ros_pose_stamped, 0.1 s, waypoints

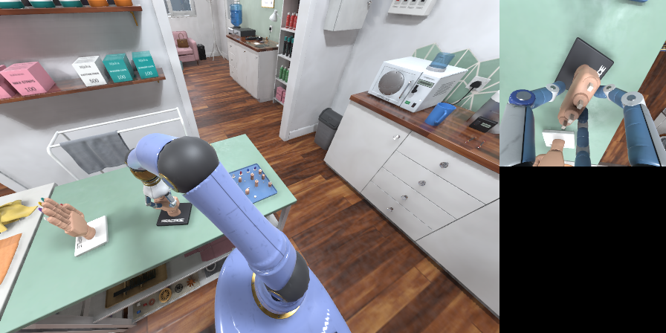R 499 270 128, 5 3 -100, -93 36 -3, 44, tips 0 -38 147, 22 14 145, -22 13 145. Base. Camera 13 117 731, 62 -30 -72, -43 -90 0
pose: {position: {x: 0.4989, y: 0.2702, z: 0.1280}, orientation: {x: -0.566, y: 0.824, z: -0.001, w: 0.028}}
gripper: {position: 0.0438}
thumb: {thumb_x: 0.0000, thumb_y: -0.0380, thumb_z: 0.1468}
index: {index_x: 0.0216, index_y: 0.0139, index_z: 0.1454}
middle: {middle_x: -0.0225, middle_y: 0.0132, middle_z: 0.1452}
base: {forward: 0.0000, left: 0.0000, turn_left: 0.000}

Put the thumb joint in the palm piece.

gripper: {position: 0.0540}
thumb: {thumb_x: 0.0000, thumb_y: -0.0385, thumb_z: 0.1468}
index: {index_x: 0.0293, index_y: 0.0177, index_z: 0.1460}
middle: {middle_x: -0.0286, middle_y: 0.0163, middle_z: 0.1459}
